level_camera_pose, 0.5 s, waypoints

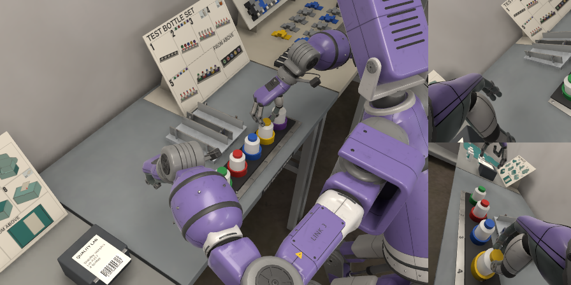R 153 830 956, 0 100 0, -94 0 -33, 19, tips 15 29 124, 24 63 125, 6 63 125, -10 43 56. L -119 770 635, 0 100 0, 63 0 -78, 80, tips 15 1 124, 24 -94 126, 6 -94 125, -10 -40 66. Base. Camera 922, -1 70 72, 100 1 0
R538708489500600500406500467019t500500500i500500500m500500500r500500500 L470693409500600500563500422080t500500500i500500500m500500500r500500500 B500500500

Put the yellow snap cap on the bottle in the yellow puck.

R538707489500600500406500467029t500495500i500506500m500506500r500499501 L470693409500600500563500422079i500501500
